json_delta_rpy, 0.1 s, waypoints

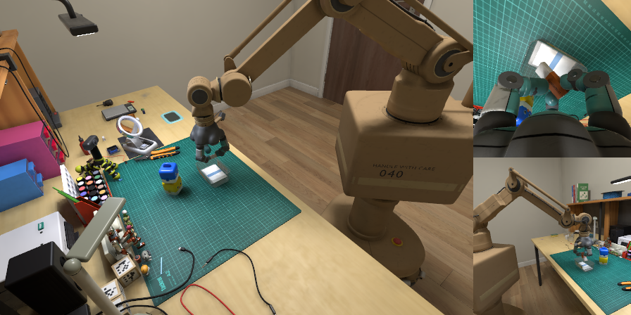R 240 -645 836, 1 1 -100, 71 70 1, 23, tips 0 -17 105, 21 12 110, -21 12 110. Camera 881 -394 1327, -77 -20 -60, -19 98 -7

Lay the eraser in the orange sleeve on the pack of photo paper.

{"arm": {"position": {"x": 1.9, "y": -1.5, "z": -23.2}, "grip": 0.06, "thumb": {"thumb_x": 0.0, "thumb_y": 0.3, "thumb_z": -0.9}, "index": {"index_x": -9.4, "index_y": -5.8, "index_z": -9.3}, "middle": {"middle_x": 9.3, "middle_y": -5.7, "middle_z": -9.0}}}
